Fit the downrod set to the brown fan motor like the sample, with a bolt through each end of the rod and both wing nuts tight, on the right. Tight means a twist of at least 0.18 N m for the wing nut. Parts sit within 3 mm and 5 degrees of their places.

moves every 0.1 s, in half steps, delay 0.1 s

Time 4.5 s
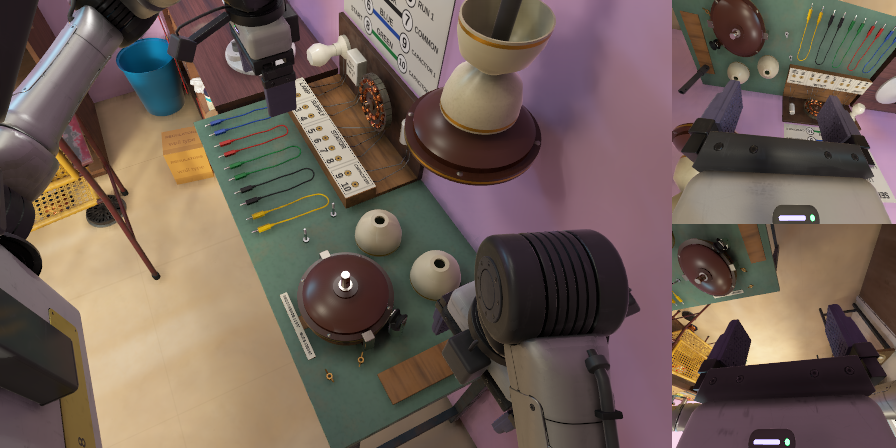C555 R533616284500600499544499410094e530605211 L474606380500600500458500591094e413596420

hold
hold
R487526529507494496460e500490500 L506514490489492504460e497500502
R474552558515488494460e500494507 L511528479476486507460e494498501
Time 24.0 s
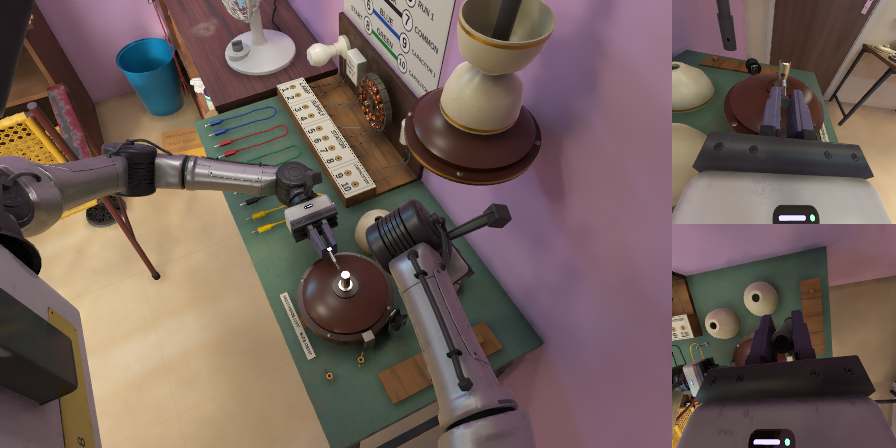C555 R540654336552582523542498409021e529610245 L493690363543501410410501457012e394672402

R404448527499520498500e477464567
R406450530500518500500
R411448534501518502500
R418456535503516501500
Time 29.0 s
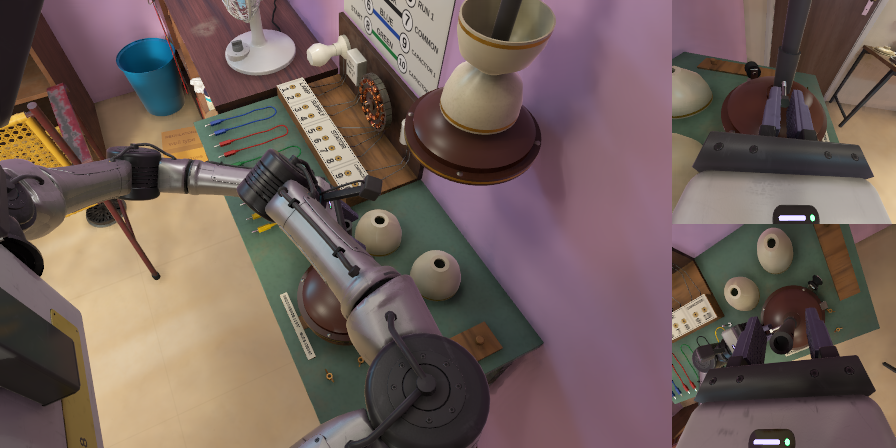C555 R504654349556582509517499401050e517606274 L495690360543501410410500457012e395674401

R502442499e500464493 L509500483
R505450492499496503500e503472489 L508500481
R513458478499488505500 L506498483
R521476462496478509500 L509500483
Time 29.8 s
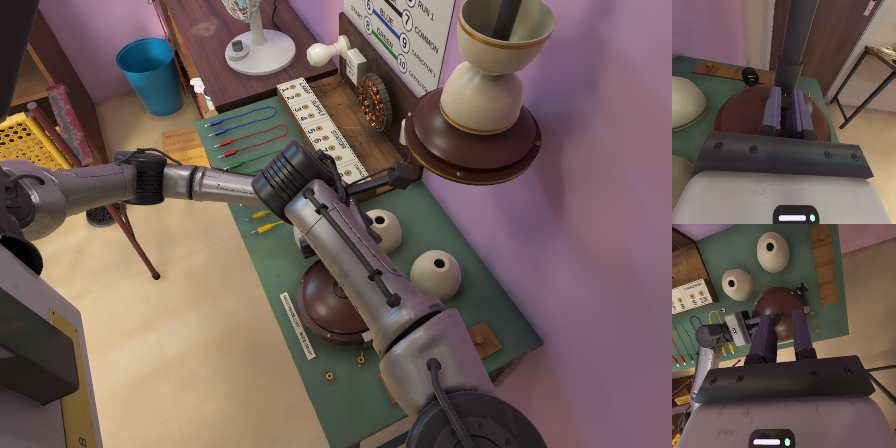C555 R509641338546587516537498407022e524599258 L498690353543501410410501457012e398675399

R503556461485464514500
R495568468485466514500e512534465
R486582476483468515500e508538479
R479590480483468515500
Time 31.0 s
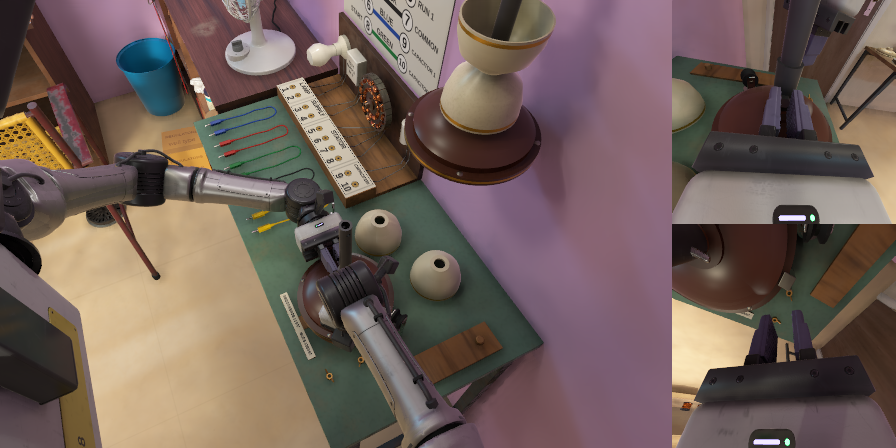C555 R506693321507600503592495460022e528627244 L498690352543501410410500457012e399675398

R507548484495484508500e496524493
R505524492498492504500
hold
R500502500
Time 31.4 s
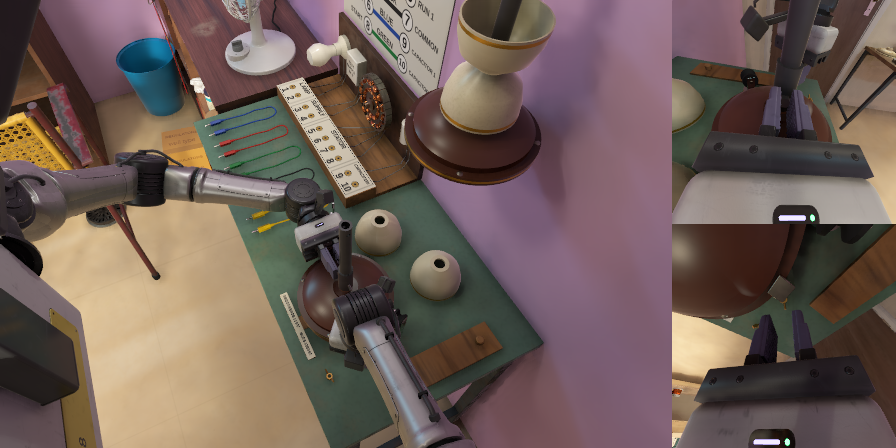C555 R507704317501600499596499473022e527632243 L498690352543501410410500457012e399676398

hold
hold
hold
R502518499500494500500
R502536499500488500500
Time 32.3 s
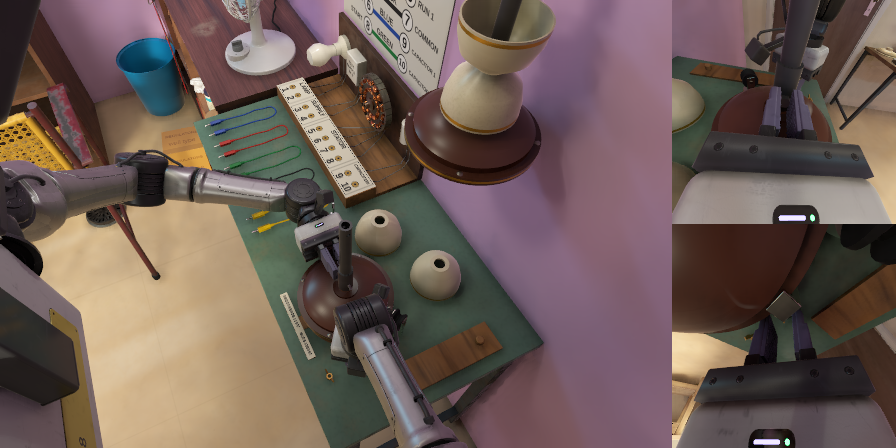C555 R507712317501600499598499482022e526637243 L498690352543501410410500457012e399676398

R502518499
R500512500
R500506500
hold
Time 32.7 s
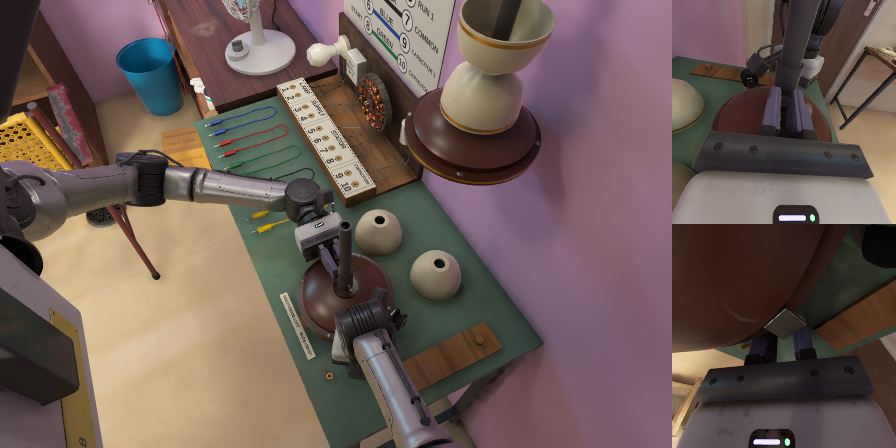C555 R508716317501600499599499483022e525639244 L498690352543501410410500457012e399676398

hold
hold
hold
R500500500500500500478
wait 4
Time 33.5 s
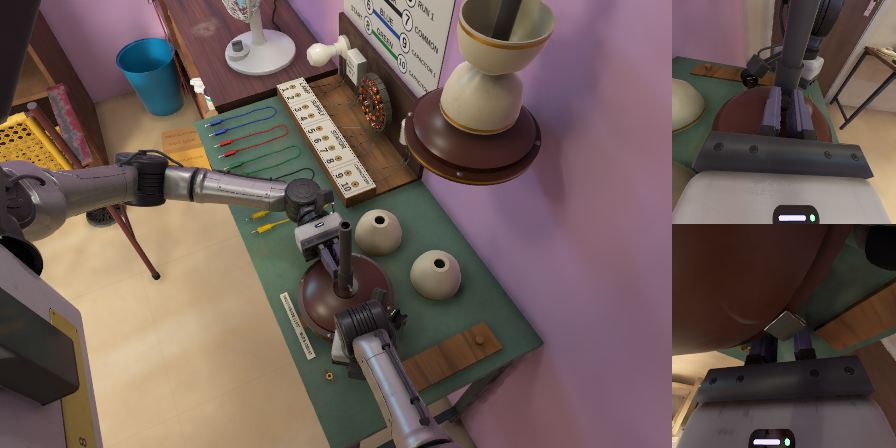C555 R508717317501600499599499483017e525639244 L498690352543501410410500457012e399676398

hold
hold
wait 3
R500476500 L500500500497500507500
R499454498 L500500500494500510500
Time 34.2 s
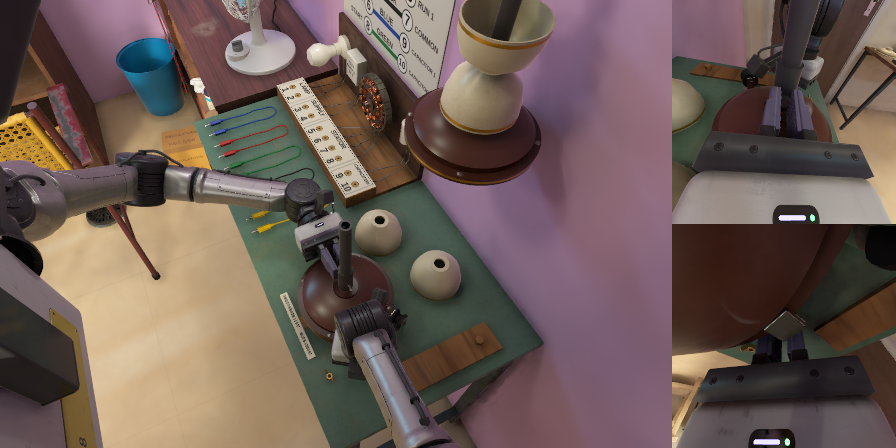C555 R508717317501600499599499483011e525639244 L498690352543501410410500457012e399676398

R500444500e512462493 L500500500494500513500
R500448500500502504500e510466494 L500500500494500513500
R499458503502508511500 L500500500494500513500
R497470502503514517500 L500500500494500513500
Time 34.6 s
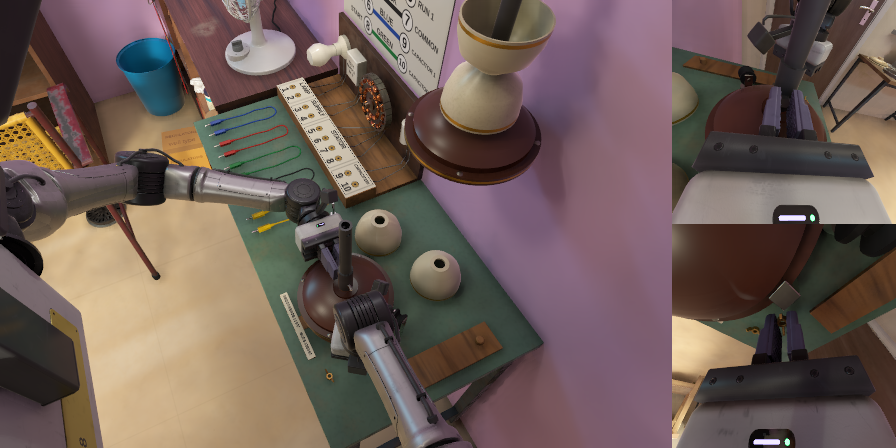C555 R507707317500600499598499482011e527633243 L498690352543501410410491457012e399675399

R497478502504520523500 L500500500495500515500
R495480503507524528500 L500500500495500515500
R494480506507526531500 L502500499492500514500
R494482506507526531500 L502500499492500514500
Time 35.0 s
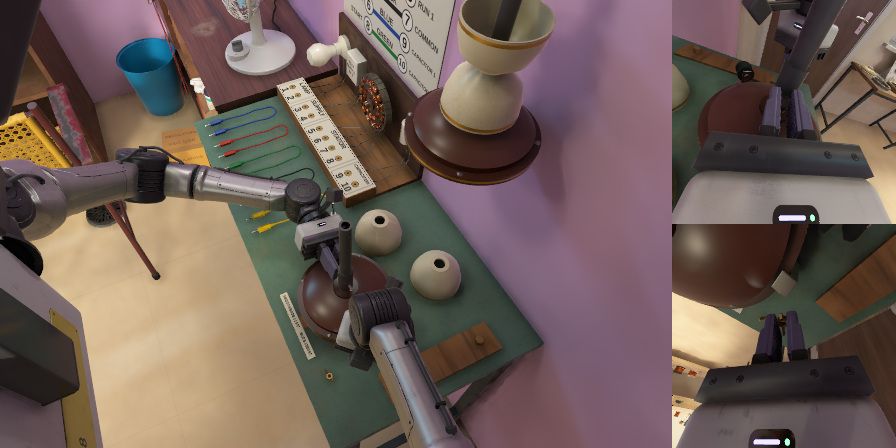C555 R507701317485599503594515470011e528633238 L498690352543501410412480458012e399674400

R495484508506526529500 L499500498494500513500
R495488508504526530500 L500500500494500513500
R494488510504526530500 L500500500494500513500
R494488510504528530500 L500498500494500513500
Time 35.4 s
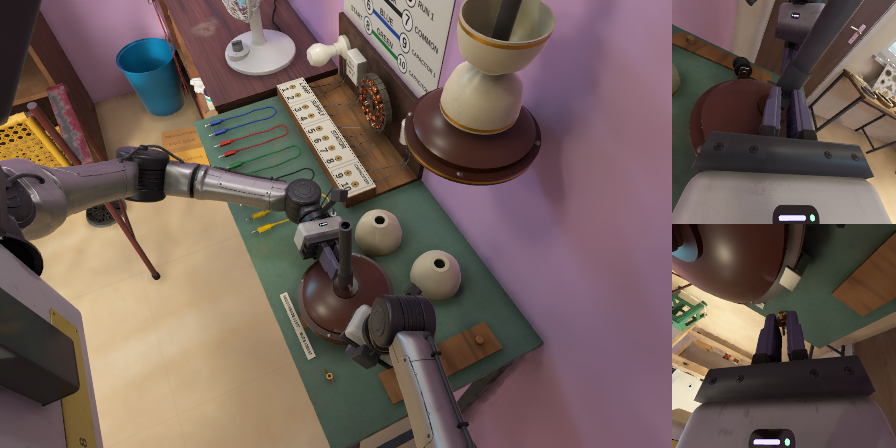C555 R505698319465593512581536454011e527637233 L499690352543501410414469459012e399674400

R497488511504528530500 L500498500494500513500e500502496
R497490514504528530500 L500500500492500514500e499506491
R497490514506526529500 L500500500492500514500e500504496
R498490515506526529500 L500500500494500513500e501500502
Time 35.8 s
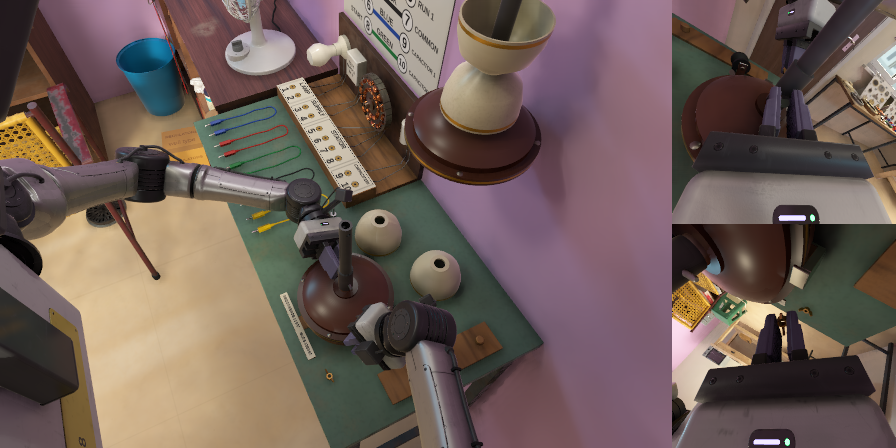C555 R504695321449583523560553441011e526642230 L499690352543500409418459461012e399674400

R498490515504528530500 L500500500496500512500e502498503
R498490515503528528500 L500500500496500509500
R499492514503528528500 L500500500497500507500
R499492514504526530500 L500500500499500505500
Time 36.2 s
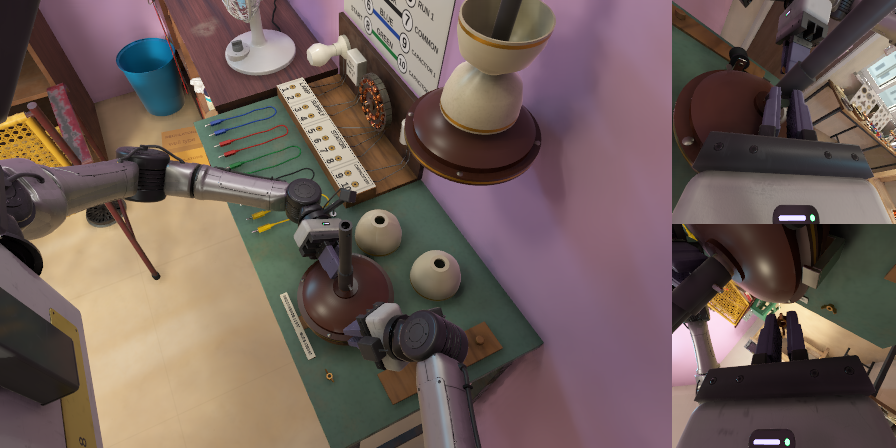C555 R504693324438570536535565433011e524647227 L499690352542500409422450463012e399674400

R498492515504526530500
R499490517503528528500e490520487
R500490516503528528500e490518487
R502490515504528530500
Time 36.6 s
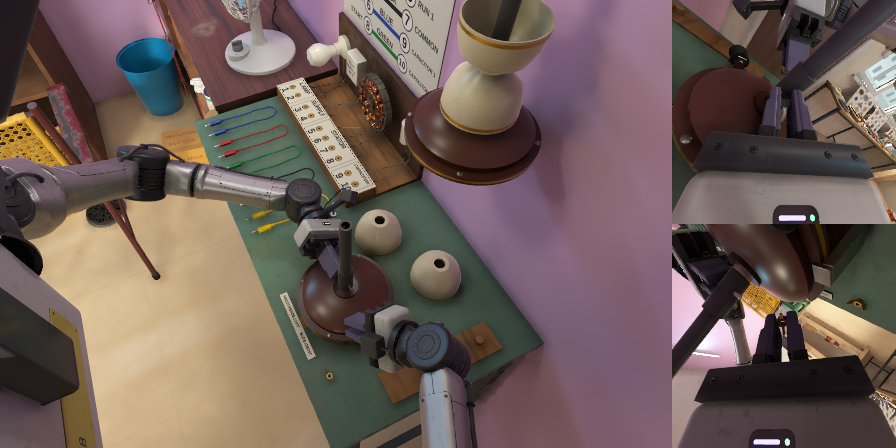C555 R503691328433555550507571430011e522652225 L499690352542501409423448463012e400673400

R501492513504526530500
R499494514504526530500
R502492515504526530500
R502492515504528530500
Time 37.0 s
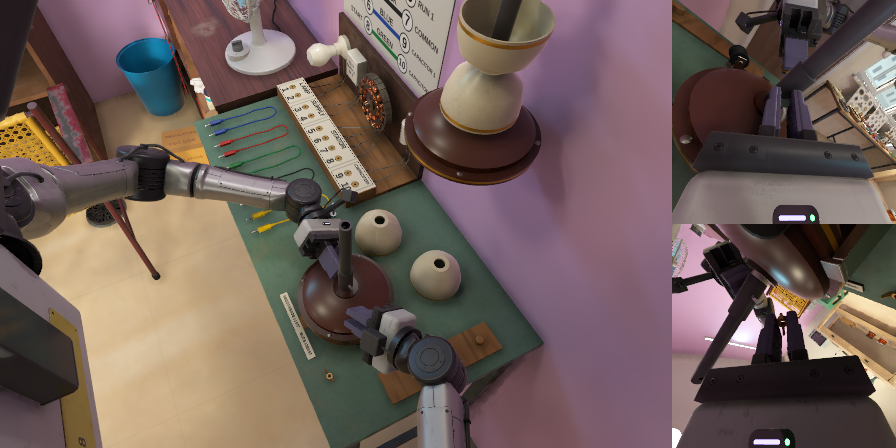C555 R504689331434539564478571433011e519658222 L499690352542501409423448463012e400673400

R504494514506528529500
R503496512506526529500
R503496510507526531500
R505498509508526530500
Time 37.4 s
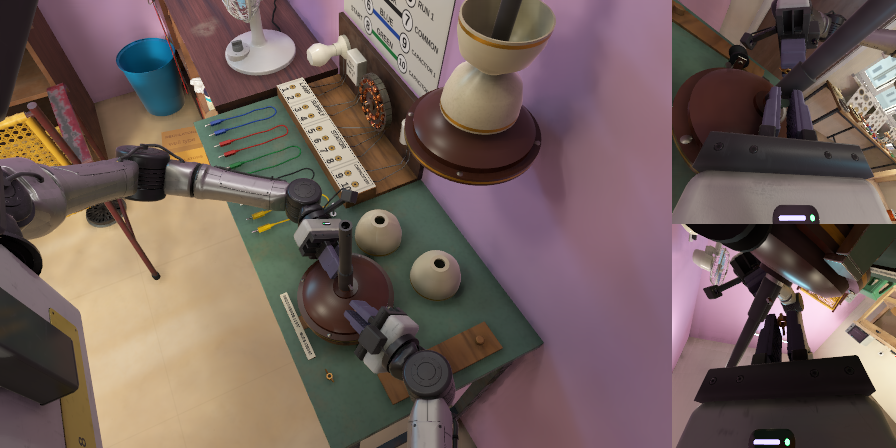C555 R504688334441523578450565443011e514665219 L499690352542501409423448463012e400673400

R505502509509524527500
R502504511510520524500
R498504515507516519500
R493504520505510513500
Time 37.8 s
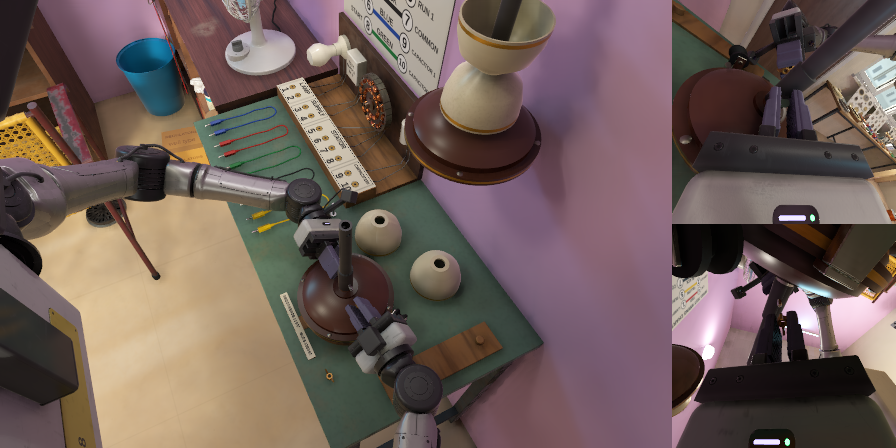C555 R505688336452508588429556457011e508673217 L499690352542501409423448463012e400673400

R492500519e494508513
R495500515501502502500e502500511
R498500508
hold
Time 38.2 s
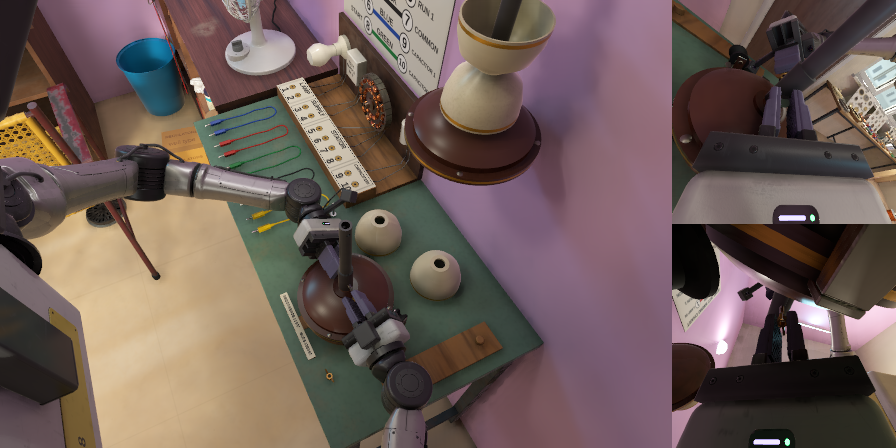C555 R504688340456503590424552461011e505675219 L499690352542501409423448463012e400673400

hold
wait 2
R495498508
R492498514502500499500
R491498517
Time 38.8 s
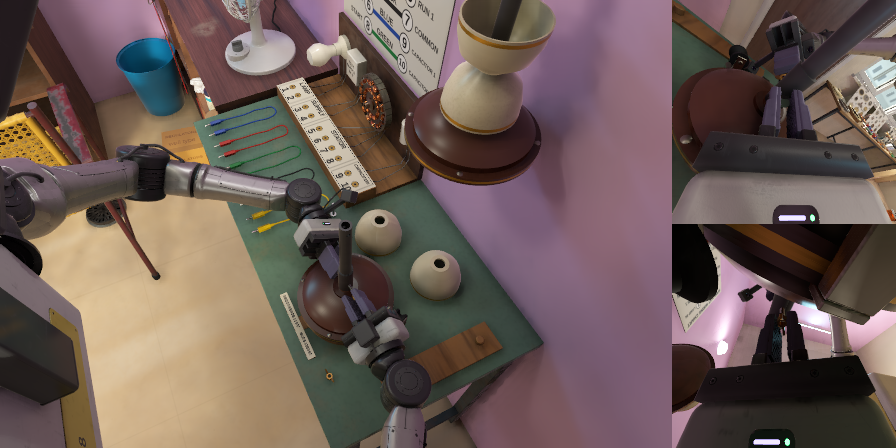C555 R503688340456503590424552462011e505675220 L499690352542501409423448463012e400673400

R493500516
R496500512
R496500509
R497500507
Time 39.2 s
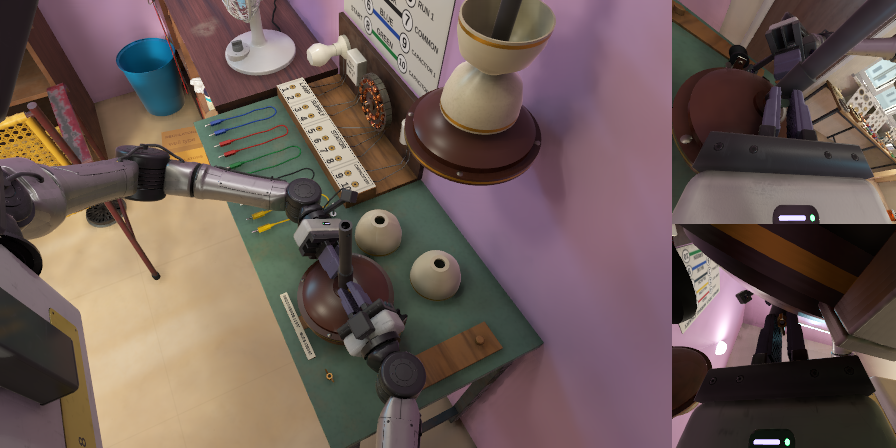C555 R502688344456502590424553462011e505676222 L499690352542501409423448463012e400673400

hold
hold
hold
hold
R499500503492500514500 L501500497504500488500
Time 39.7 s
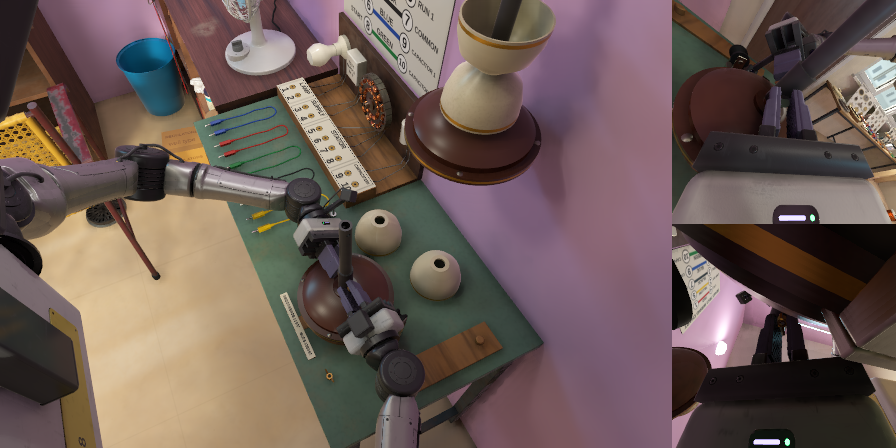C555 R502688344457502590424553462011e505676223 L499690352542501409423448463012e399673400

R499500503485500530500 L501500497511500475500
R502500503482500536500e502498503 L502500496514500468500
R502498503483502538500e499502503 L502500496515500470500
R500498504481502539500e497504502 L501498497515500470500
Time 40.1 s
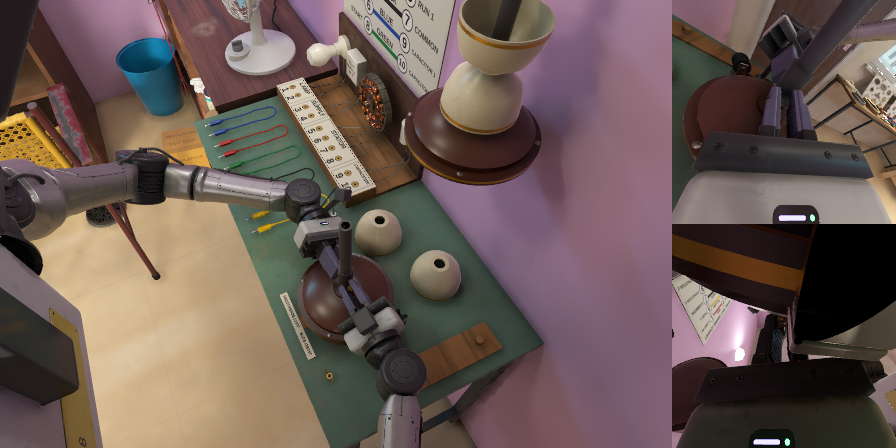C555 R502688344456502590416533458011e506675223 L499690352543500410415465460012e399675399

R500498504481502539500e499502503 L501500497516502467500
R502500503483502538500e504496502 L501500497516502467500
R502500503483502538500e502498503 L501500497514500468500
R502500503483500538500e498502504 L501500497515500470500
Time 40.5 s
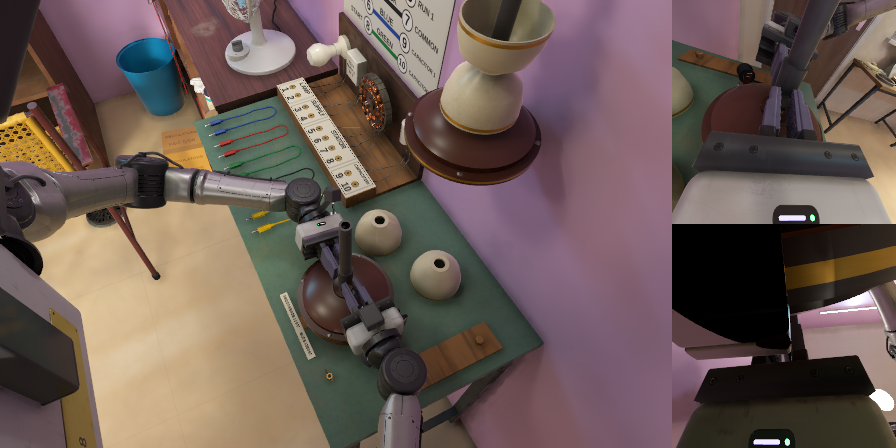C555 R502688344457502590410504457011e506675223 L499690352542501409410488458012e399676398

R499500503483502538500e499500503 L501500497515500470500
R500500504483502538500e497502502 L501500497514500468500
R501500502482502536500e498502504 L501500497514500468500
R501502502482502536500 L501500497514500468500
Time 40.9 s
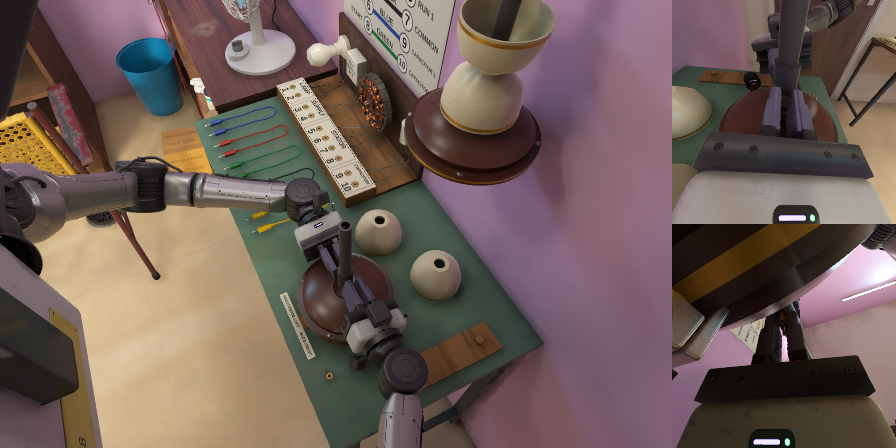C555 R503688345457502590413475459011e506675224 L499690352543501410410513458012e398678396

R502502503483502538500 L501500497514500468500
R502502503481502539500e500502504 L501500497515500470500
R502502503481502539500e498504504 L501500497515500470500
R499502503482502536500e495506503 L501500497514500468500
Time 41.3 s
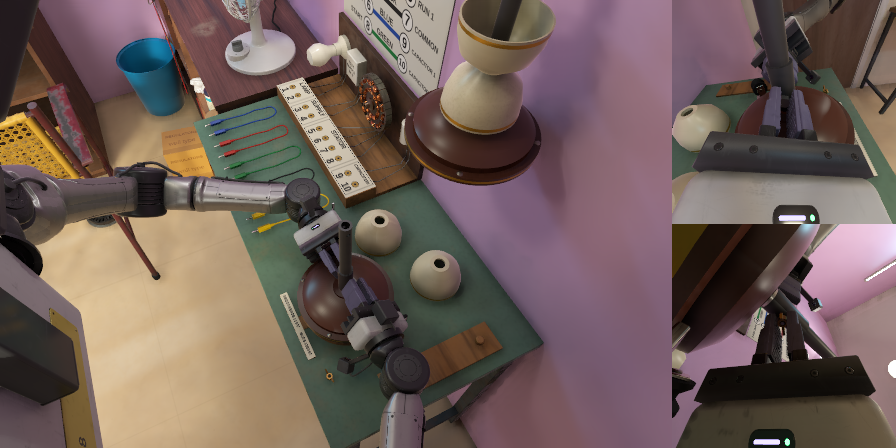C555 R503688345457502590423447464011e506675224 L499690352543501410415536460012e398680394

R499500503483502534500e497502502 L501500497515500470500
R498500501490502522500 L501500497510500482500
hold
hold
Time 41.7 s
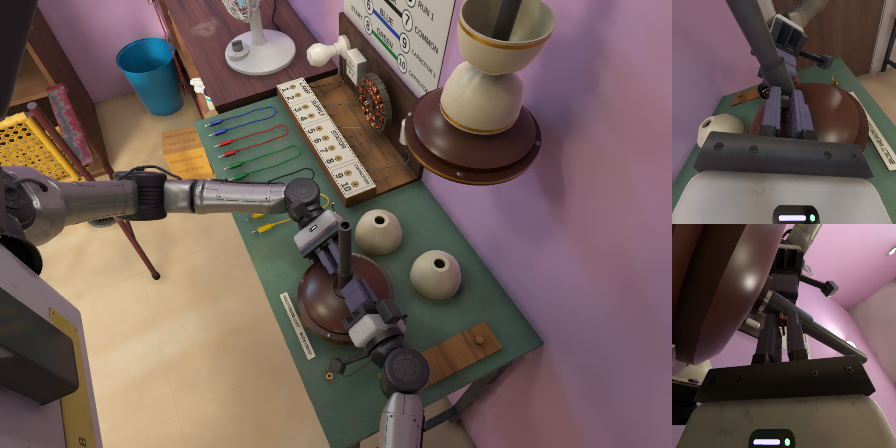C555 R504688345458502591434430471011e505676224 L499690352543501410423552464012e398681392

R498500501500500500515
R498500501500500500505
hold
hold
R501500497
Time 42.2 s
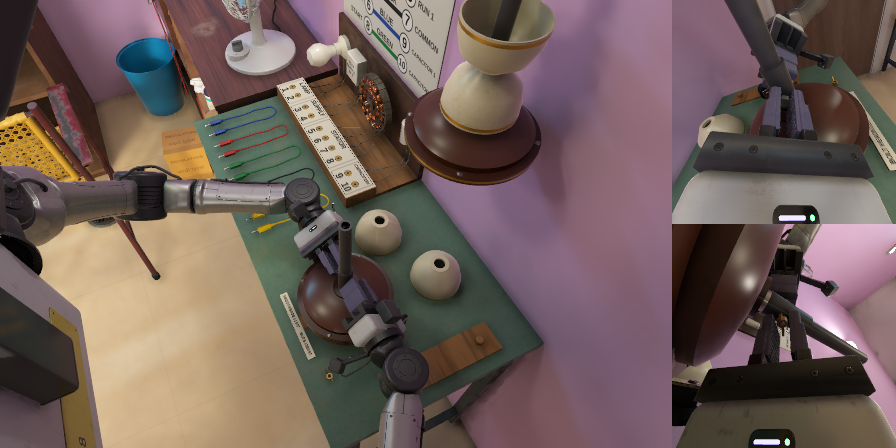C555 R503688345458502591435430471016e505676224 L499690352543501410423553464012e398681392

R505506481495500499500
R509512464494500490500 L499500498498500504500
R508508470511496456500 L499500498486500527500
R502504487533492419500 L499500498475500552500
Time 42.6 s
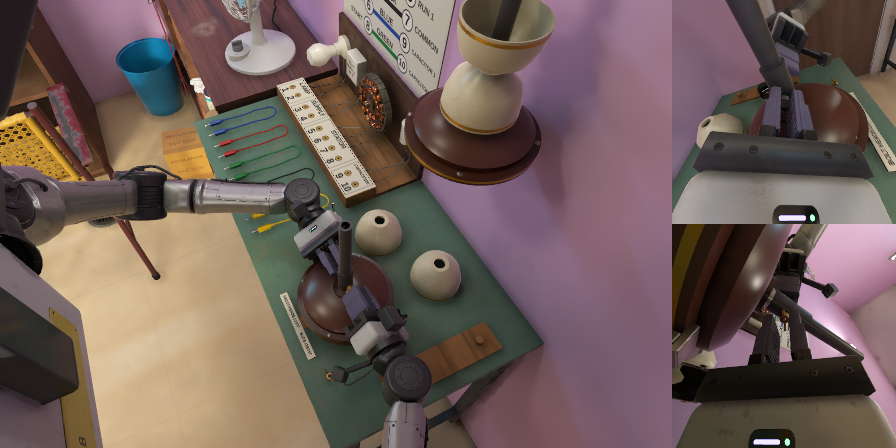C555 R505689341458506590430434472016e506675221 L499690352543501410421550463012e398681392

R497500502546492401500e476526503 L500500500469500565500
R497500502548492397500e475526505 L500500500468500568500
R502500499548490397500e474526506 L500500500468500568500
R502500499548490397500e472526507 L500498500468500568500
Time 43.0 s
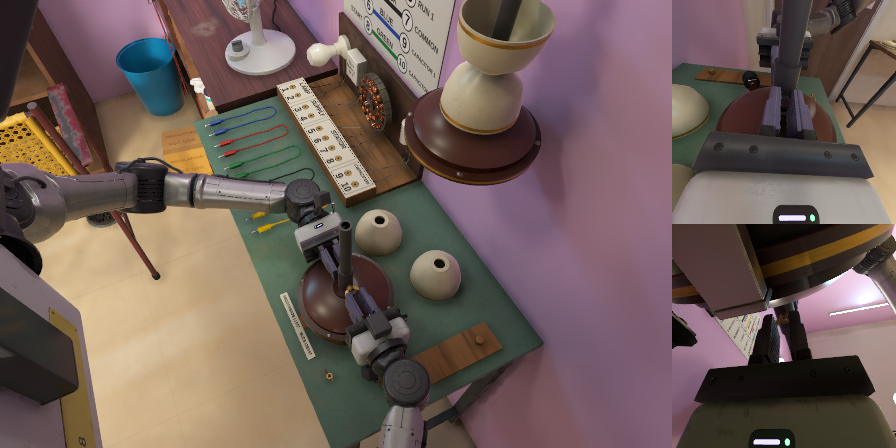C555 R504690340457507590410506456016e502679220 L499690352543501410410500457012e398678395

R500500500547490400500e473524509 L500498500468500568500
R498500501547492402500e476522510 L500500500471500564500
R496500512536494423500e480516514 L501500502481500542500
R491498520520496455500 L501500502494500513500
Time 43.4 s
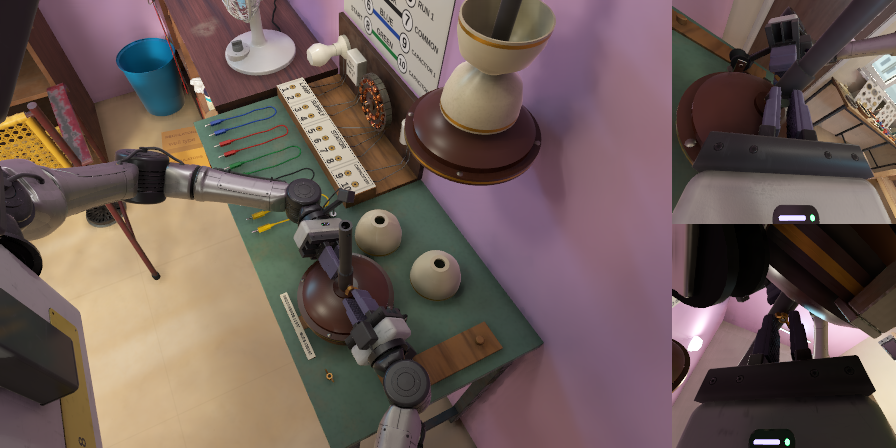C555 R504690340456508590443575466016e496684222 L499690352542501409421451463012e399675399

R493498516496500512500 L500500500507500484500
R497500507473506560500 L500500500516500465500
R502500499460508585500 L500500500520500455500
R501500497457508588500 L502500499521500453500
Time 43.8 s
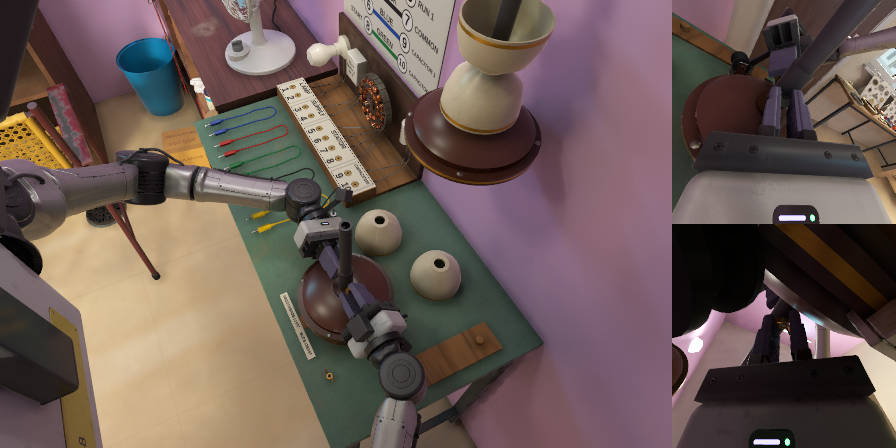C555 R503690343456507590437568464016e496685224 L499690352542501409417460461012e399675399

R502500499457508588500e527476491 L500500500521500453500e498510492
R500500500458508590500e528474493 L500498500522500454500
R502500499460508589500e526476494 L500498500522500454500
R502500499459508587500e525476495 L500500500522500454500
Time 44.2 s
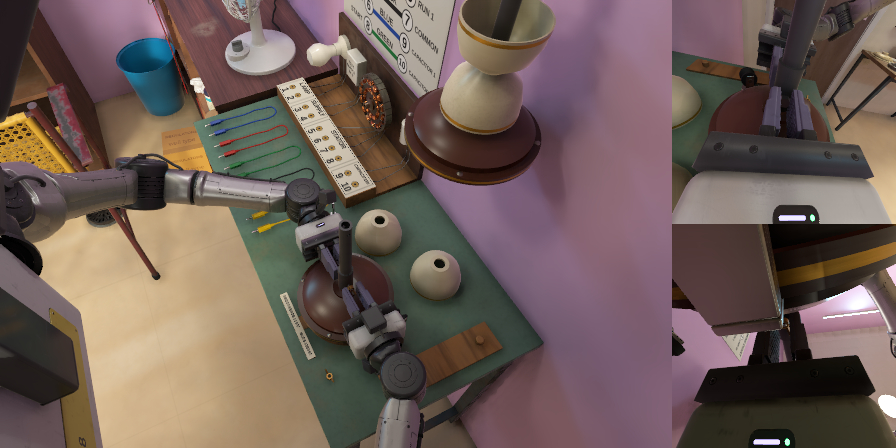C555 R503690343457507590410495457016e501680223 L499690352542501409409501458012e399677397

R502502499459508587500e526474496 L500500500519500454500
R500500500458508590500 L500500500519502454500
R500500500458508590500 L500498500522502454500
R501500497463506578500 L500498500519500461500
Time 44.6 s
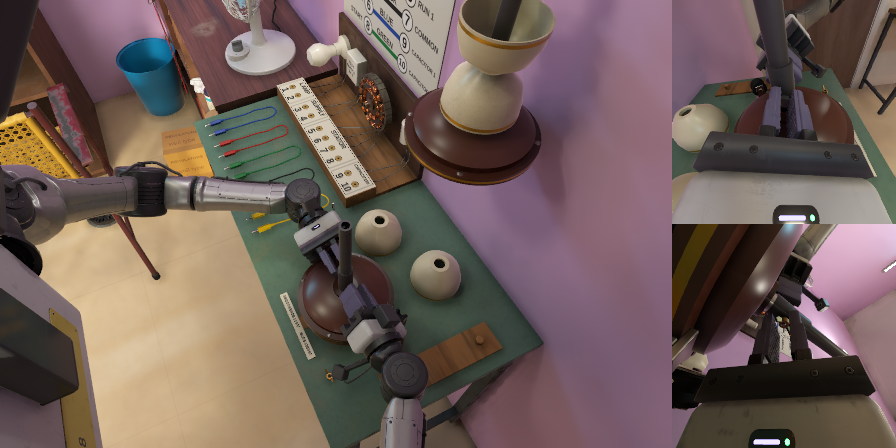C555 R503689343457507590433431473016e506675222 L499690352542501409416537461012e398680394

R506500490482504536500 L500500500502500492500
R509500483506500487500 L499500498487500524500
R507500484528494441500 L499500498481500542500
R501500495540490411500 L500500500478500546500
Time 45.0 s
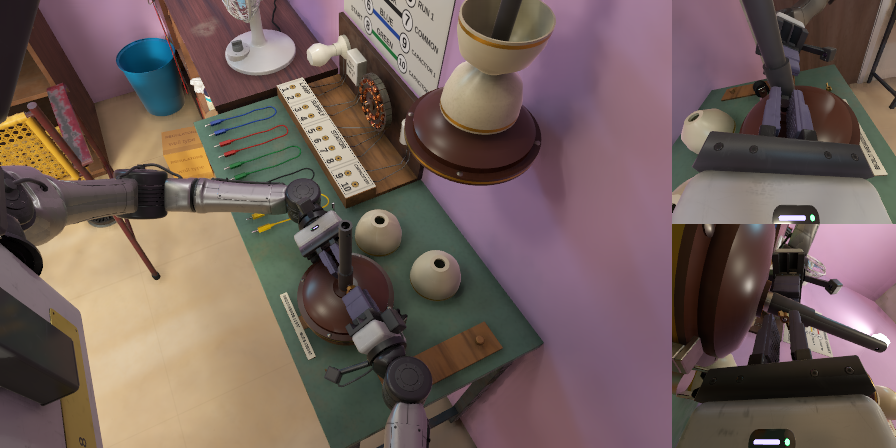C555 R505689341458507591443420480016e508672220 L499690352543501410416536461012e398681393

R498500501546490398500e474528504 L500500500478500546500
R498500501550492396500e473528505 L500500500478500546500
R500500500550490396500 L500500500478500546500
R500500500550490396500 L500498500478500546500
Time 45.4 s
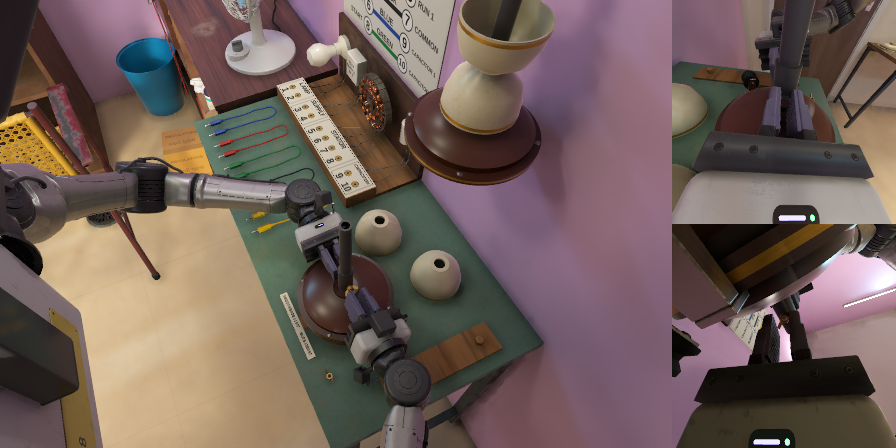C555 R504690340457507590410488458016e503678220 L499690352542501409409500458012e399678396

R500500500548492397500 L500498500479500547500
R500500500548492397500 L500498500478500546500
R500500500548490397500e477520509 L500500500480498545500
R499500503546490401500e480516510 L502500499481498542500
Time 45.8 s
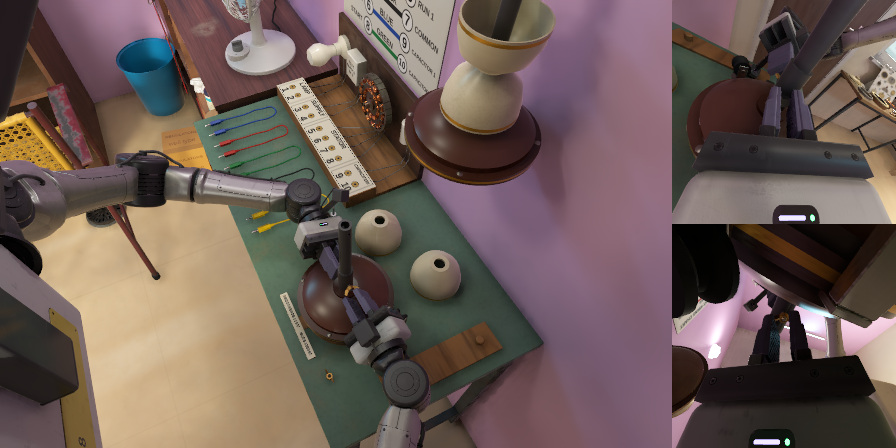C555 R504690340457508590434565462016e496684222 L499690352542501409415464461012e399676398

R497500511537494422500e483512515 L503500501488500526500
R492498519520496455500e488508519 L500500500497500507500
R493500516493502516500e504498511 L500500500509500483500
R499500505468506568500 L500500500516500465500
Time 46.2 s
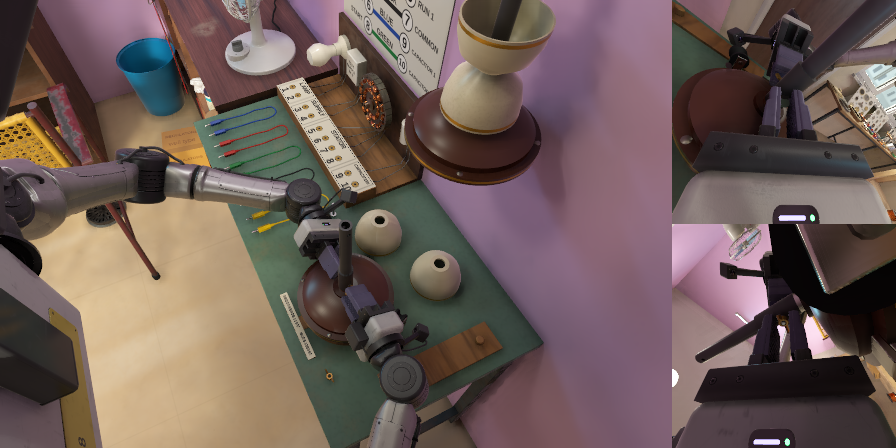C555 R503690343456508590472593477016e493687225 L499690352543501410422450463012e399674399

R502500499456508594500 L502500499520500455500e500508493
R502500499454508599500 L502500499521500453500
R500500500453510600500 L500500500521500453500
R500500500454510599500 L500500500522500454500
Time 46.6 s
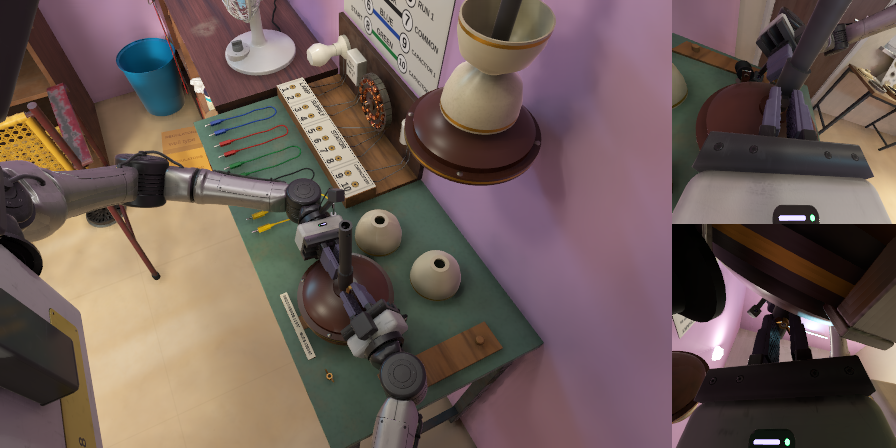C555 R503690343456507590422546458016e497684224 L499690352543501410411483458012e399676398

R501500497454508599500 L501498497522500454500
R502500499454508599500e531472493 L500500500522502454500
R500500500452508599500e534466494 L500500500520502455500
R502500499453508598500e532468495 L500500500520500455500
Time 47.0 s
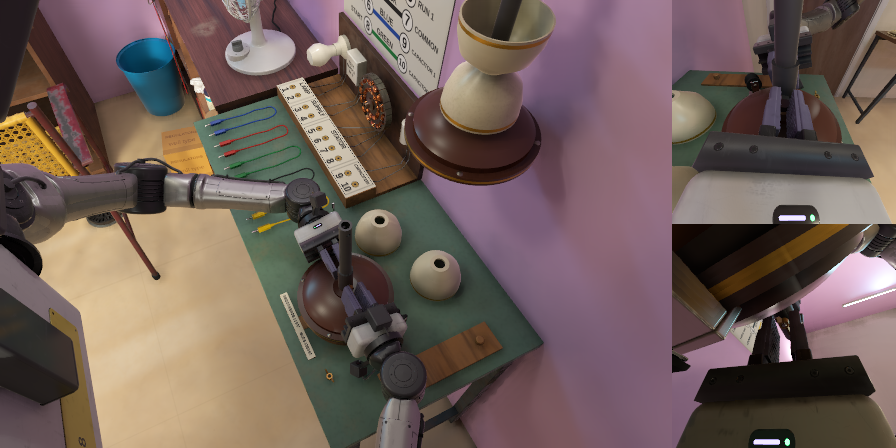C555 R503690343457507590413469461016e502679223 L499690352542501409411519459012e398679395

R500500500454508599500 L500498500521500453500
R501500497458508590500 L500500500518500459500
R506500490477504544500 L500500500502500492500
R510500482503500489500 L500500500488500526500
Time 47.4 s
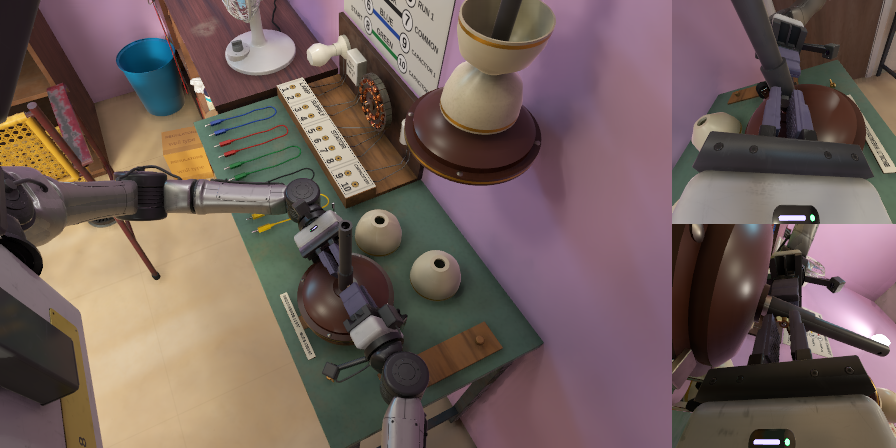C555 R503689343458507590452414484016e508673222 L499690352543501410421549463012e398681392

R507500484528494441500 L498500501481500542500
R501500495543492412500 L498498501478500546500
R497502502549490399500 L500500500478500546500
R497500502549490394500e473526505 L500500500479500547500
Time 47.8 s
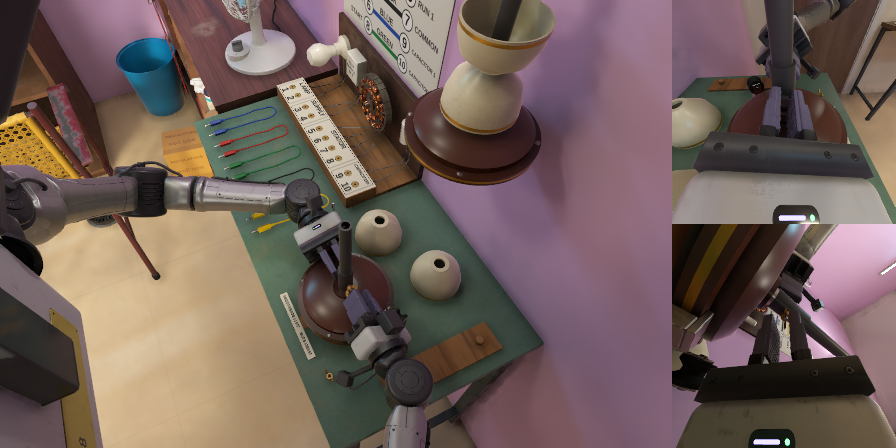C555 R505690340457507590421449466016e505676220 L499690352543501410411518458012e398680394

R500500500548492397500e477522504 L500500500478500546500
R502498499548492397500 L500498500480500545500
R500500500548492397500 L500500500478500546500e503482517
R498500501550490396500 L500500500478500546500
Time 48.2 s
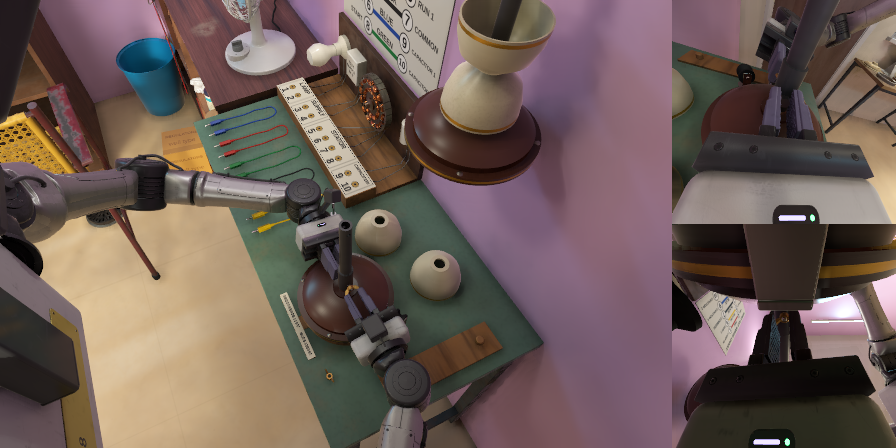C555 R504690340457508590415529456016e500681221 L499690352542501409411482458012e399677397

R500502500548490397500 L501500502478500546500
R499500503546492401500 L500500500481500542500
R497498511536494423500 L500500500488500526500
R491500520523496449500e493506520
